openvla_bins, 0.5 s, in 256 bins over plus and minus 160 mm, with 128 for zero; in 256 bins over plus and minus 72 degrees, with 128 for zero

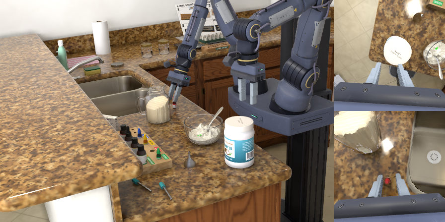R 27 -58 2005, -29 95 9, -60 -25 76, 29. L 262 -40 1397, 8 93 36, -55 -26 79, 38. Base. Camera 732, -7 -93 -37

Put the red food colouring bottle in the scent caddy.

129 128 127 121 97 120 68 128 128 128 128 128 128 89 128 128 128
